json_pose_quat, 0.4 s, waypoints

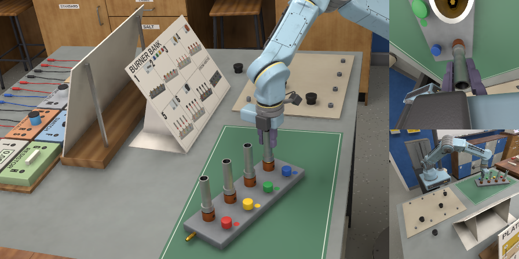R 492 400 110, 0 0 -100, 93 -36 0, 21. Base. Camera 257 1522 860, 31 -80 -52, -95 -30 -11
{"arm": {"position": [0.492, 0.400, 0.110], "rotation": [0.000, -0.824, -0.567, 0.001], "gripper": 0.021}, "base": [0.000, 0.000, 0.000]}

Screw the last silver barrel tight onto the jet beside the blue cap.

{"arm": {"position": [0.495, 0.402, 0.110], "rotation": [0.000, -0.901, -0.433, 0.001], "gripper": 0.013}}
